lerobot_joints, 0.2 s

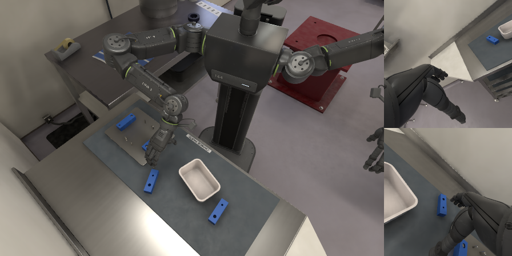R joints 102 40 -108 122 52 -79 102, 503 -116 94, 4 4 -100, 97 -22 3, 81, tips 12 -20 98, 18 99 98, 3 100 99, -10 100 96, -23 96 79. L joints 55 129 -42 120 117 -59 2, 325 466 273, 0 0 -100, -100 0 0, 81, tips 13 10 103, 18 -89 104, 3 -90 105, -11 -90 102, -24 -88 86. Torso joints 730. Base. Camera 825 150 844, -52 -25 -82, -43 90 0
{"right_j1.pos": 102.1, "right_j2.pos": 40.4, "right_j3.pos": -108.3, "right_j4.pos": 122.0, "right_j5.pos": 52.5, "right_j6.pos": -78.8, "right_j7.pos": 102.5, "right_grip.pos": 100, "right_thumb_x.pos": 12.5, "right_thumb_y.pos": -20.1, "right_thumb_z.pos": 97.7, "right_index_x.pos": 18.0, "right_index_y.pos": 98.8, "right_index_z.pos": 98.3, "right_middle_x.pos": 3.3, "right_middle_y.pos": 99.9, "right_middle_z.pos": 99.2, "right_ring_x.pos": -10.2, "right_ring_y.pos": 100.3, "right_ring_z.pos": 96.0, "right_little_x.pos": -23.3, "right_little_y.pos": 96.3, "right_little_z.pos": 79.5, "left_j1.pos": 55.5, "left_j2.pos": 128.7, "left_j3.pos": -41.7, "left_j4.pos": 120.4, "left_j5.pos": 116.5, "left_j6.pos": -58.7, "left_j7.pos": 2.5, "left_grip.pos": 100, "left_thumb_x.pos": 12.6, "left_thumb_y.pos": 10.4, "left_thumb_z.pos": 103.3, "left_index_x.pos": 17.7, "left_index_y.pos": -89.1, "left_index_z.pos": 104.2, "left_middle_x.pos": 3.3, "left_middle_y.pos": -89.6, "left_middle_z.pos": 105.2, "left_ring_x.pos": -10.6, "left_ring_y.pos": -90.1, "left_ring_z.pos": 102.1, "left_little_x.pos": -23.7, "left_little_y.pos": -87.9, "left_little_z.pos": 85.7, "t1.pos": 730.3, "forward.pos": 0.0, "left.pos": 0.0, "turn_left.pos": 0.0}

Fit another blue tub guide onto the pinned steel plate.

{"right_j1.pos": 107.8, "right_j2.pos": 22.1, "right_j3.pos": -114.2, "right_j4.pos": 109.0, "right_j5.pos": 60.5, "right_j6.pos": -74.1, "right_j7.pos": 107.1, "right_grip.pos": 100, "right_thumb_x.pos": 11.7, "right_thumb_y.pos": -20.8, "right_thumb_z.pos": 98.1, "right_index_x.pos": 18.0, "right_index_y.pos": 98.4, "right_index_z.pos": 98.5, "right_middle_x.pos": 3.3, "right_middle_y.pos": 99.1, "right_middle_z.pos": 99.5, "right_ring_x.pos": -10.2, "right_ring_y.pos": 99.8, "right_ring_z.pos": 96.7, "right_little_x.pos": -23.3, "right_little_y.pos": 96.4, "right_little_z.pos": 79.3, "left_j1.pos": 55.6, "left_j2.pos": 128.8, "left_j3.pos": -41.9, "left_j4.pos": 120.4, "left_j5.pos": 116.6, "left_j6.pos": -58.6, "left_j7.pos": 2.3, "left_grip.pos": 100, "left_thumb_x.pos": 12.6, "left_thumb_y.pos": 10.4, "left_thumb_z.pos": 103.3, "left_index_x.pos": 17.7, "left_index_y.pos": -89.1, "left_index_z.pos": 104.2, "left_middle_x.pos": 3.3, "left_middle_y.pos": -89.6, "left_middle_z.pos": 105.2, "left_ring_x.pos": -10.6, "left_ring_y.pos": -90.1, "left_ring_z.pos": 102.1, "left_little_x.pos": -23.7, "left_little_y.pos": -87.9, "left_little_z.pos": 85.7, "t1.pos": 731.0, "forward.pos": 0.0, "left.pos": 0.0, "turn_left.pos": 0.0}
